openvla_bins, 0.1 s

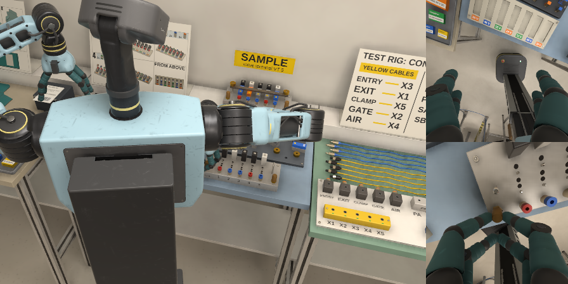R -30 79 1338, -4 75 66, 87 35 -35, 12, tips 18 -13 130, 19 15 131, -19 7 127, -19 -6 128. L -426 -143 1127, -4 75 66, 99 -4 11, 112, tips 19 66 131, 19 -66 131, -19 -66 131, -19 66 131. Base. Camera 992, 4 -75 -66

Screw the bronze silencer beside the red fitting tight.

126 126 130 126 162 157 0 128 128 128 128 129 128 128 129 129 128 127 129 128 128 128 128 128 128 255 128 128 128 128 128 128 128 128 128 128 128 128 128 128 128
